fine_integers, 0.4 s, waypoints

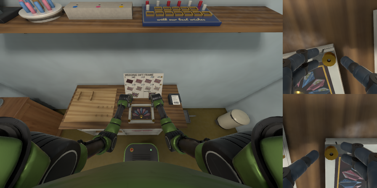R 571 -119 868, -4 -1 -100, -99 -11 4, 38, tips 0 -28 145, 12 27 146, -12 27 146. L 569 120 867, -4 1 -100, 95 -31 -4, 38, tips 0 28 145, 12 -27 146, -12 -26 146. Base. Head 0 57. Camera 124 0 1786, 53 0 -85, 0 -100 0
57125,-11922,86813,23152,-20734,-446,3784,0,-2798,14518,1152,2684,14647,-1151,2709,14629,56900,12021,86722,-25210,-18243,376,3770,0,2801,14519,1152,-2710,14637,-1151,-2649,14615,0,0,0,-16,10011

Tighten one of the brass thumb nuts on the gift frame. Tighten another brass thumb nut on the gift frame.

57122,-11900,86809,23168,-20764,-461,1618,0,-1660,14518,1152,1484,14647,-1151,1579,14630,56853,12002,86725,-25199,-18263,361,1615,0,1663,14519,1152,-1510,14637,-1152,-1549,14615,-1,-10,-6,-8,10008
